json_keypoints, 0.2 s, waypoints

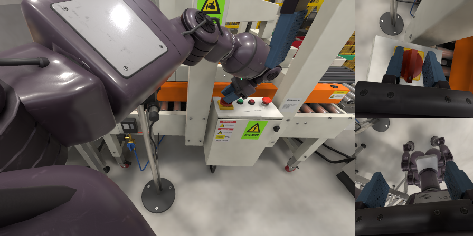R 508 54 1129, 0 0 -100, 0 -100 0, 94. L 825 298 842, -43 53 -73, 67 73 13, 34. Camera 303 61 1182, 52 54 -66, 72 -69 0
{"right": {"points": [507.5, 54.0, 1248.7, 508.0, 110.6, 1128.5, 507.7, -3.4, 1128.9]}, "left": {"points": [876.5, 234.9, 929.5, 843.3, 318.0, 845.1, 807.0, 278.7, 838.0]}}

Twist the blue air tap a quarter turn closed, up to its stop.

{"right": {"points": [507.5, 54.1, 1248.5, 507.9, 110.8, 1128.4, 507.7, -3.2, 1128.7]}, "left": {"points": [878.0, 233.5, 933.5, 844.8, 316.5, 849.1, 808.5, 277.3, 842.0]}}
